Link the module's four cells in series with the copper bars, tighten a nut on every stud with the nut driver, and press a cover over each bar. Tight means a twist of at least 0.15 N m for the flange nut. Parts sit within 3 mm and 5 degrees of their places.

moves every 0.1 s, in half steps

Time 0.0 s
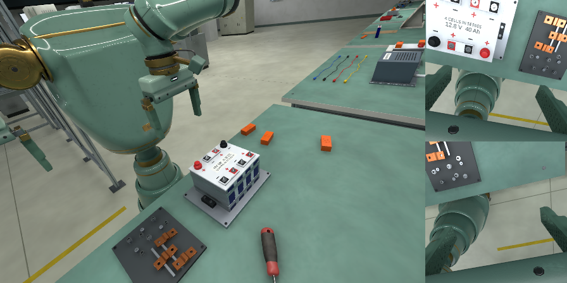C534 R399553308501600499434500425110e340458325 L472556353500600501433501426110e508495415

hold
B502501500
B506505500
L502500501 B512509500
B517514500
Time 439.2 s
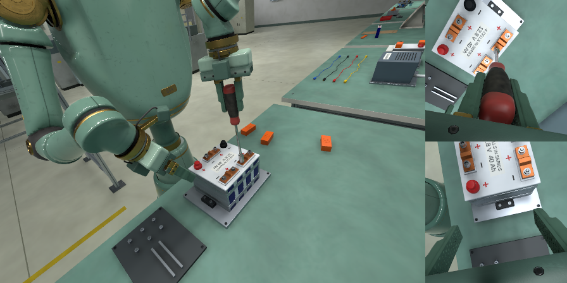C534 R468579338535586538574499433094e387555349 L505553359505600494595494470030e536468418

L500502500500508500500
L497504500501514498500
L497506500501518498500
L497506500501520498500
L500506503500520500500
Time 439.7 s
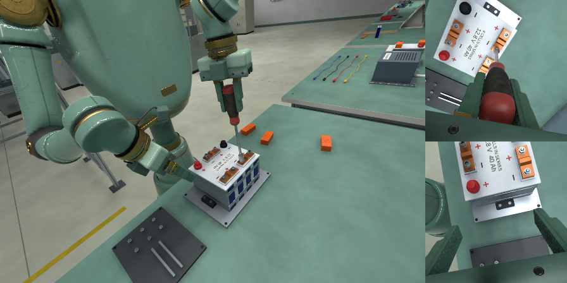C534 R467579338535586538574499433094e387555349 L504553359505600495591493458030e535468418

L500504503500520500500
L500500500500500500500
hold
hold
hold
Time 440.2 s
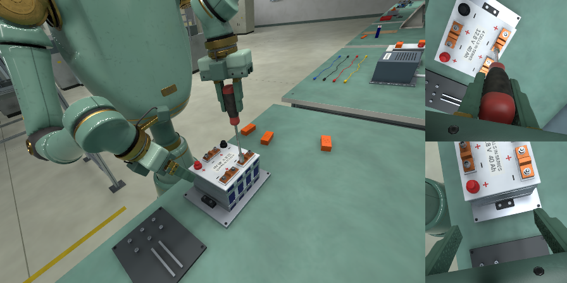C534 R468579338535586538574499433094e387555349 L504553359505600495590493457030e535467418

hold
L500498500
L500492500500494500500
L498486499500490500500
L498480499500492500500
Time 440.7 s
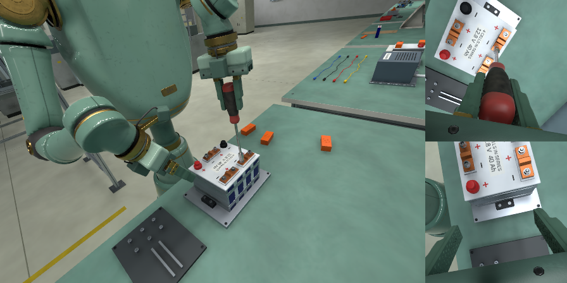C534 R468579338535586538574499433094e387555349 L504552359505600495592493461030e535467418

L500482503499494502500
L502488501499476502500
L505494503498452503500
L507498507495426504500
L511500512495410504500
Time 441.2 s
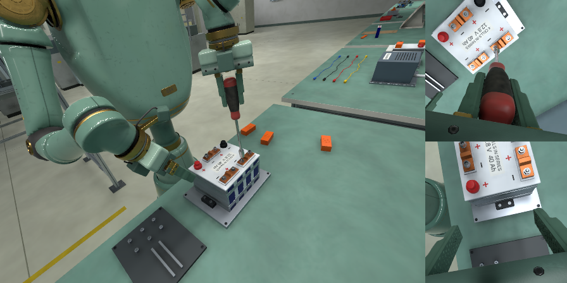C534 R468579337535586538574499433094e387555349 L506550360505600494600495501030e536466420

L515500520494404505500
L520500524494404505500
L523498523495402507500
L521498522495402507500
L516500519497402505500
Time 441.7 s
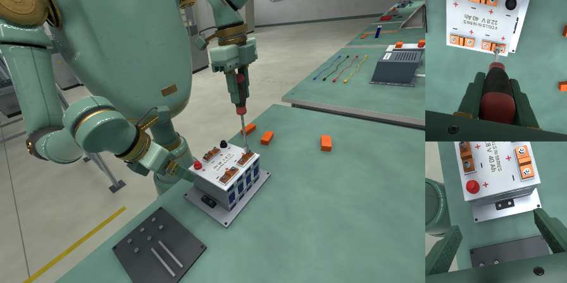C534 R468579338535586538574499433094e387555349 L511550365505600494563502577030e542470427

L510500517495402504500
L508502513495400504500
L506504512494404505500
L505504506495418507500
L502504504497436505500
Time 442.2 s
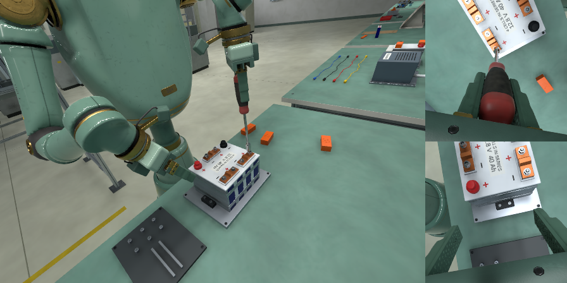C534 R468579338535586538574499433094e387555349 L513551368506600494487507599030e545475431

L498502499499464502500
L497500500500486500500
hold
hold
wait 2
L498500499
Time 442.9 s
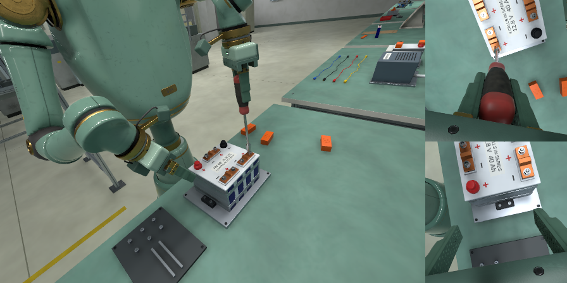C534 R468579338535586538574499433094e387555349 L513551368506600494476507597030e545476431

L498502499
hold
L500502500
hold
L503502500
L504502498500502500500
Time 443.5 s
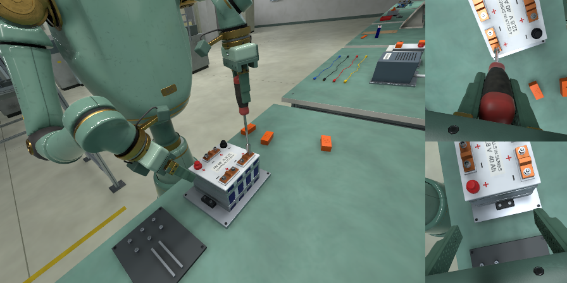C534 R468579338535586538574499433094e387555349 L513551367506600494476507597030e545477430

L504502498500510500500
L501502498500520497500
L501500498501534496500
L501500498501544496500
L501500498502554497500
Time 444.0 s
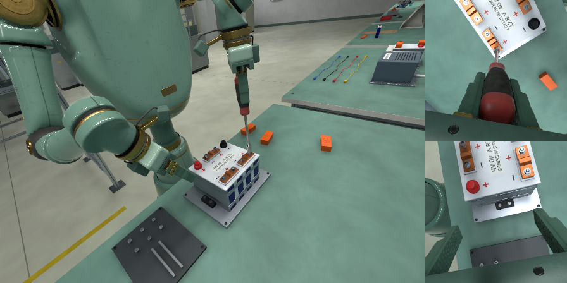C534 R468579338535586538574499433094e387555349 L513551367506600494503505600030e544475430

L501500498502562497500
L498502499503580495500
L497502498505596493500
L496500499505604493500
L497500498506606495500
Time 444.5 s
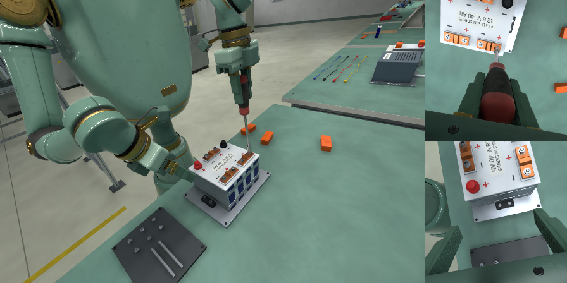C534 R468579338535586538574499433094e387555349 L513551367505600494574500568030e543471429

L497502500506606495500
L496502502505606493500
L495502504505606493500
L497500500506606495500
L494498501507606493500
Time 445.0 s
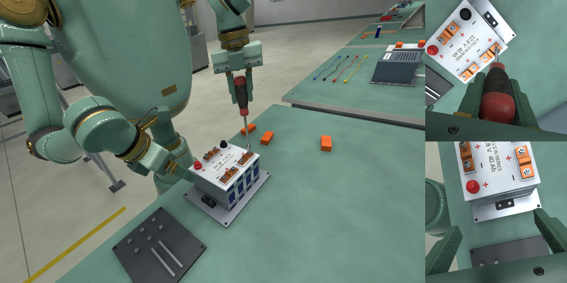C534 R468579338535586538574499433094e387555349 L512552367505600494597494478030e541467427

L494500501507606493500
L499500502506606495500
L499502504506606495500
L500502503506606495500
L497502500507608493500
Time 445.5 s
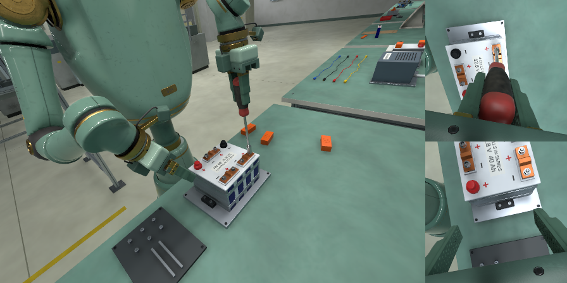C534 R468579338535586538574499433094e387555349 L511552368505600495538494408030e540463426

L499500502507606493500
L499500504505606493500
L499500504505606493500
L501500506505606493500
L502500501506606495500
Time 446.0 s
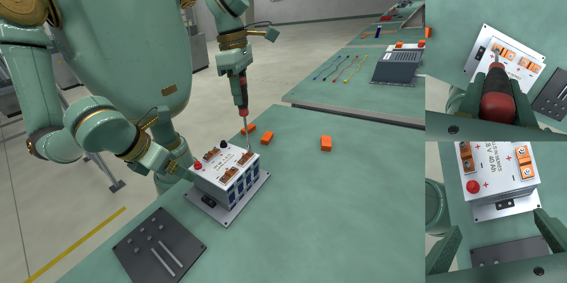C534 R468579338535586538574499433094e387555349 L512553369506600495446499416030e538460425

L502500501506602495500
L501502498506590495500
L499502502503570495500
L502502501501540498500
L500502500500516500500
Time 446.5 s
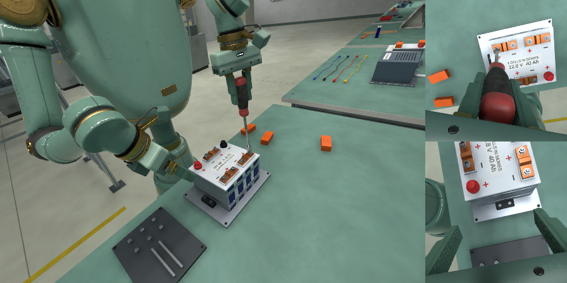C534 R468579338535586538574499433094e387555349 L512553369507600495407504462030e537458424

hold
hold
L502494501499492502500
L500492500499484502500
L499490502499486502500
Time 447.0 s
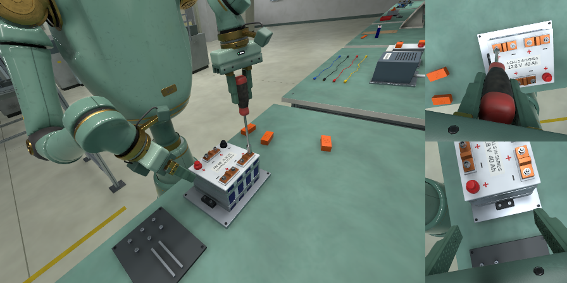C534 R468579338535586538574499433094e387555349 L512552368506600496410504457030e537458425

L498492503497490500500
L499492504496472502500
L498496499498446503500
L497498498497420505500
L496500499494402505500
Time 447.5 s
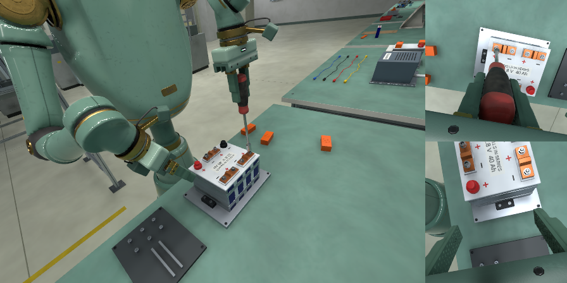C534 R468579338535586538574499433094e387555349 L511551368506600495438500422030e538459425

L497498498494392505500
L496498499494390505500
L498498499493390507500
L501500498493392507500
L500498497494392505500
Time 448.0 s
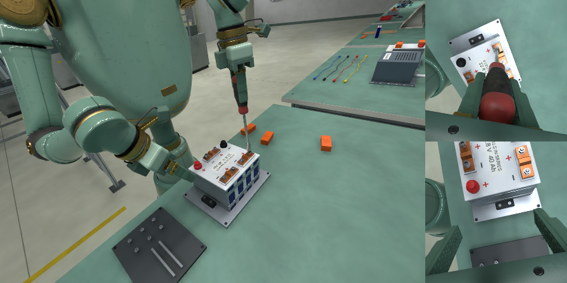C534 R468579338535586538574499433094e387555349 L511551368505600495531494405030e540462426

L500498497494390505500
L500498497494388505500
L502498497494390505500
L502498497494390505500
L504500501493390507500
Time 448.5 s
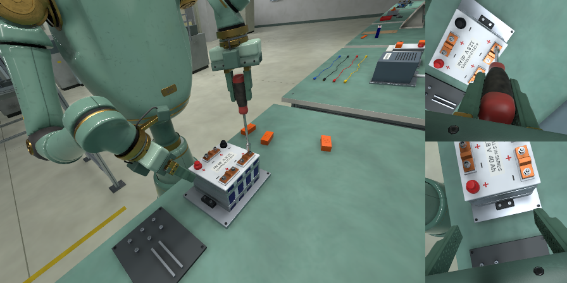C534 R468579338535586538574499433094e387555349 L511550367505600495597494475030e541466427

L503500502493392507500
L502500501494392505500e505512503
L500498503494390505500
L502498501494390505500
L499500502494390505500
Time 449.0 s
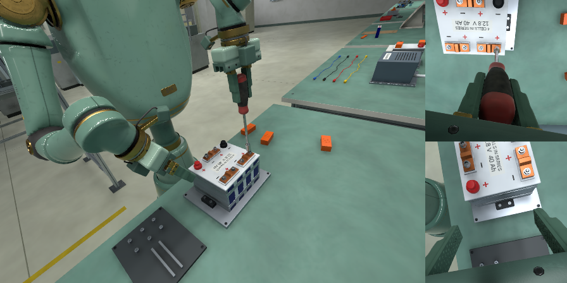C534 R468579338535586538574499433094e387555350 L512551367505600494574500567030e543470429

L500500503494390505500
L499498504494390505500
L505498503494390508500
L503498502494390508500
L500500503494390505500
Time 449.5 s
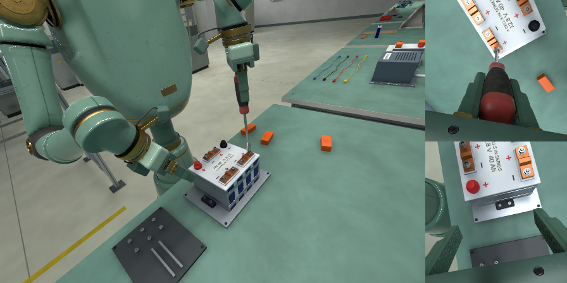C534 R468579338535586538574499433094e387555350 L513550368506600494484507599030e545477431

L497500505494390505500
L497500505494392505500e504520505
L500498503495408507500
L499498502497428505500
L499498502498458503500
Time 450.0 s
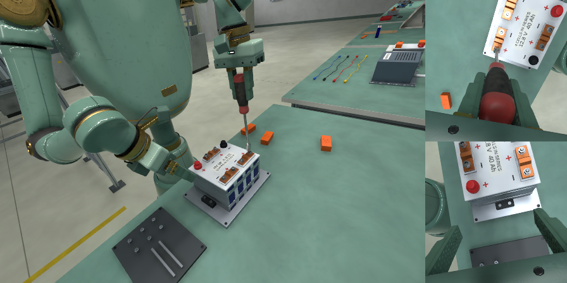C534 R468579338535586538574499433094e387555349 L513551368506600494418508556030e546482432

hold
L500500500
hold
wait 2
L499500502
L499502502
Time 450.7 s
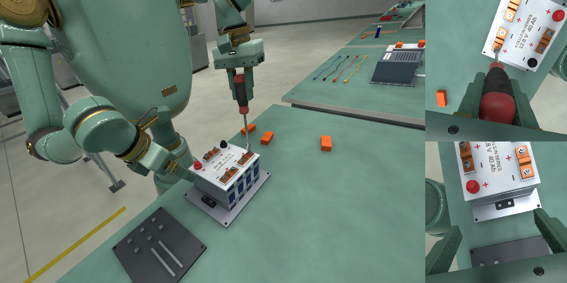C534 R468579338535586538574499433094e387555349 L513551368506600494417508554030e546483432

hold
L501502498
hold
L501502498
L503502500
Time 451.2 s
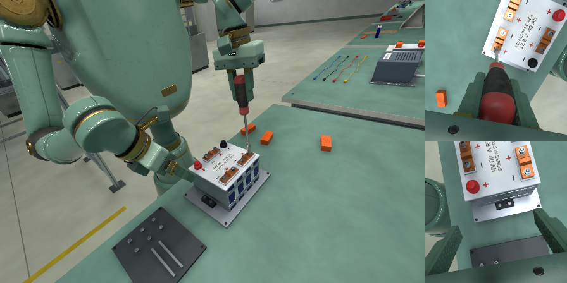C534 R468579338535586538574499433094e387555349 L513551368506600495417508555030e546483432

L501502498500508497500
L503502500500520497500
L503500500500534497500
L503500495502544497500
L501502496503556495500
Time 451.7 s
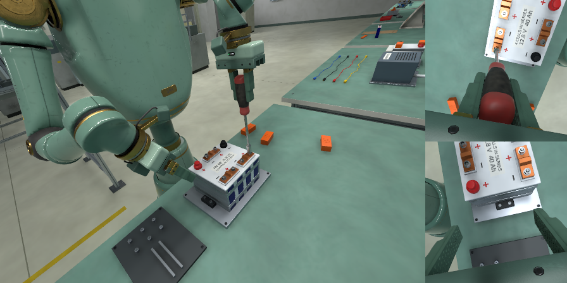C534 R468579338535586538574499433094e387555349 L513551368505600495430508571030e546482432

L501502498502568494500
L502500501502586494500
L501500498505604493500
L498500496506612492500
L496500499506614492500
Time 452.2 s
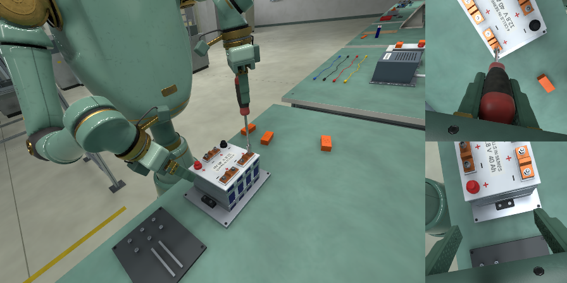C534 R468579338535586538574499433094e387555349 L513551367506600494504505600030e545476430

L497500500505614493500
L498500499506616495500
L498500499506614495500
L494502498507614493500
L496500499507614493500
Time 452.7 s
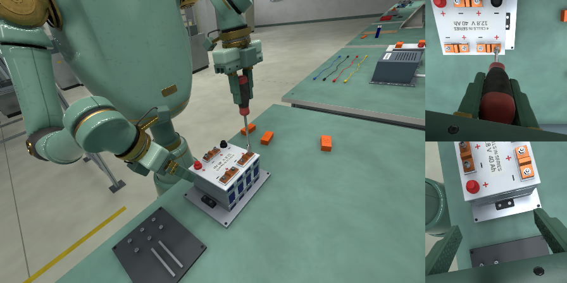C534 R468579338535586538574499433094e387555349 L512552367505600494588498548030e543471428

L496500499507616493500
L499502502506614495500
L499502502506614495500
L496502502507614493500
L497500500507616493500
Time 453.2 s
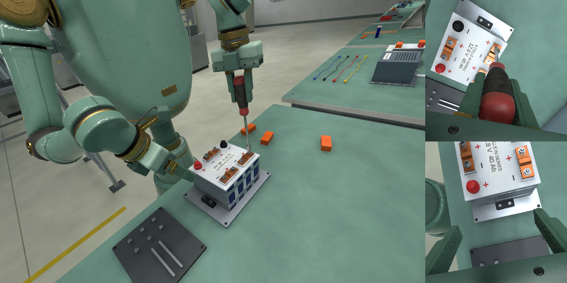C534 R468579338535586538574499433094e387555349 L511552367505600494586493449030e541466427

L499500502507616493500
L498502503507614493500
L501502506505614493500
L501500506505614493500
L502500501507616493500
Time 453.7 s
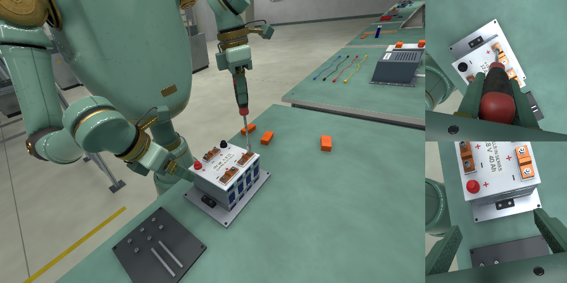C534 R468579338535586538574499433094e387555349 L511552368505600495499495400030e540462426

L502500501507616493500
L502500501507614493500
L502502504505612493500
L500500503505596493500
L502498501503574495500
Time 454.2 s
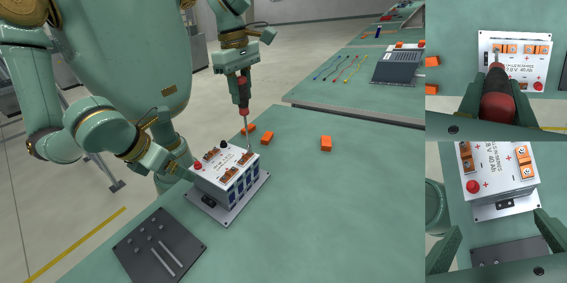C534 R468579338535586538574499433094e387555349 L512552369506600495416502445030e538459425

L500498500502542497500
L502498501500516500500
hold
hold
L498494499500492500500
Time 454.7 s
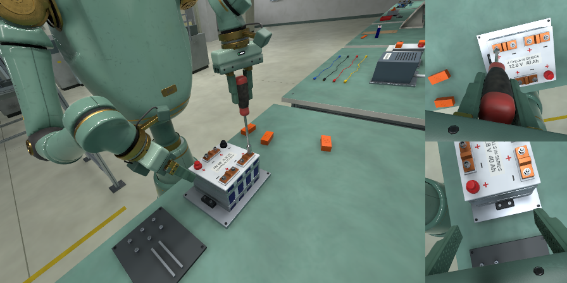C534 R468579338535586538574499433094e387555349 L512552369506600495407503463030e538459425

L498490499500486500500
L496488502498488499500
L496490502498490499500
L498494499499472502500
L498498499498446503500
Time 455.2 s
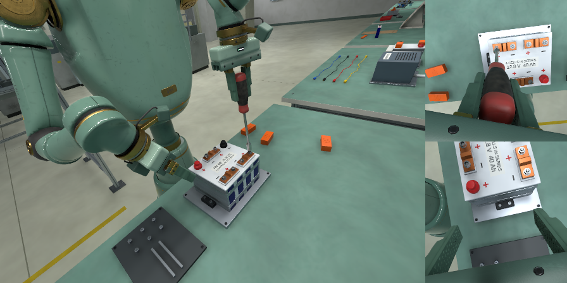C534 R468579338535586538574499433094e387555349 L512550369507600495412503453030e538458426

L499500502494420505500
L498498499494402505500
L498498499494394508500
L497498498493390507500
L498500496494390505500
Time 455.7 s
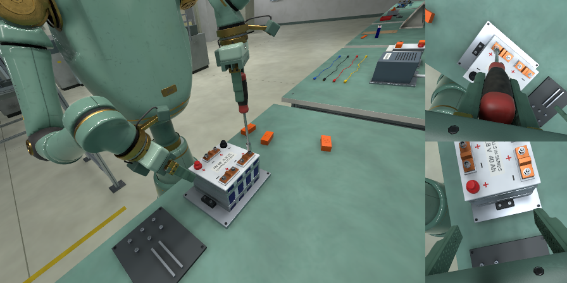C534 R468579338535586538574499433094e387555349 L511550368505600495482496402030e539461426

L497500498494392505500
L498498499494390505500
L503498500493390507500
L503498500493390507500
L501498498494390505500
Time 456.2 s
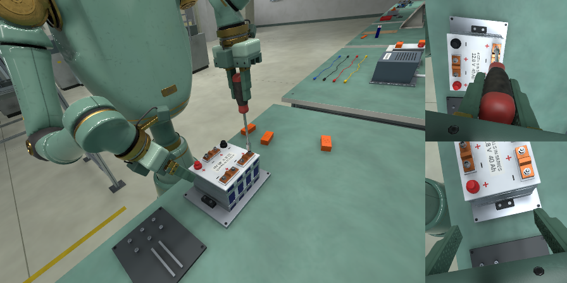C534 R468579338535586538574499433094e387555349 L511550368505600495573493432030e541465427

L500498500494390505500
L501500498494392505500
L503500500494390505500
L502500501494390505500e505512503
L502498501494390505500
